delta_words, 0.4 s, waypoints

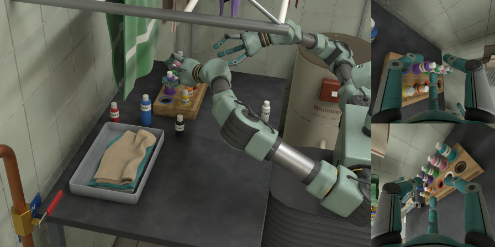R 151 872 1687, -92 39 -2, 39 92 0, 51, tips 0 -33 147, 29 16 147, -29 17 147. L -26 872 1546, -61 38 70, -25 -93 28, 47, tips 0 32 147, 27 -15 147, -27 -16 147. Base. Camera 1027, 2 57 82, 100 -3 0

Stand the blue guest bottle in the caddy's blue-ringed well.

R right 0t500500500i499500500m500500500 L left 28 down 3 near 64 tipaway 1 ccw 2 tipleft 1 open 3t500502500i502498500m498499500 B500500500
